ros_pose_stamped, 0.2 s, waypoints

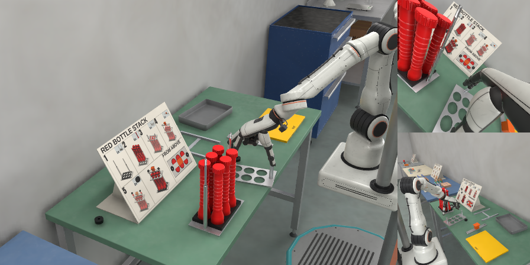R 395 379 105, 0 0 -100, 97 25 0, 136, tips 22 -16 175, 34 147 178, 9 149 178, -14 57 94, -31 56 84. Base. Camera -229 1718 1052, 47 -73 -49, -84 -54 0
pose: {position: {x: 0.3953, y: 0.3785, z: 0.1053}, orientation: {x: -0.612, y: -0.791, z: 0.000, w: 0.002}}
gripper: {position: 0.1363}
thumb: {thumb_x: 0.0217, thumb_y: -0.0161, thumb_z: 0.1750}
index: {index_x: 0.0337, index_y: 0.1468, index_z: 0.1777}
middle: {middle_x: 0.0090, middle_y: 0.1493, middle_z: 0.1779}
ring: {ring_x: -0.0139, ring_y: 0.0567, ring_z: 0.0936}
little: {little_x: -0.0305, little_y: 0.0557, little_z: 0.0844}
base: {forward: 0.0000, left: 0.0000, turn_left: 0.000}

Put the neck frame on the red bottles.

pose: {position: {x: 0.3663, y: 0.3546, z: 0.1189}, orientation: {x: -0.607, y: -0.792, z: 0.049, w: 0.036}}
gripper: {position: 0.1095}
thumb: {thumb_x: 0.0209, thumb_y: 0.0060, thumb_z: 0.1763}
index: {index_x: 0.0336, index_y: 0.1353, index_z: 0.1781}
middle: {middle_x: 0.0090, middle_y: 0.1326, middle_z: 0.1778}
ring: {ring_x: -0.0139, ring_y: 0.0566, ring_z: 0.0936}
little: {little_x: -0.0302, little_y: 0.0561, little_z: 0.0840}
base: {forward: -0.0007, left: -0.0007, turn_left: 0.000}
